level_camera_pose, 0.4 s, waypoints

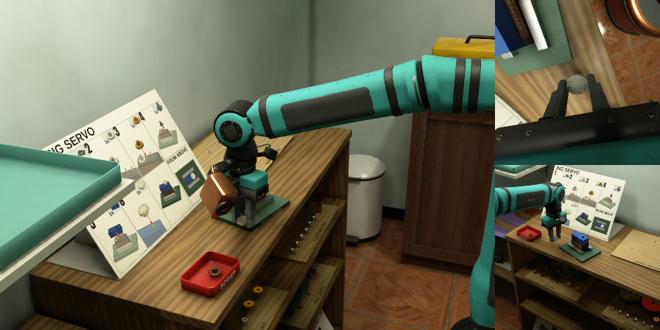R -36 638 1096, 0 100 0, 79 0 -61, 30. Camera 688, -2 42 91, 100 4 0
R491659524500600500579500439030

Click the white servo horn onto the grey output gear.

R499641547500600500579500439000
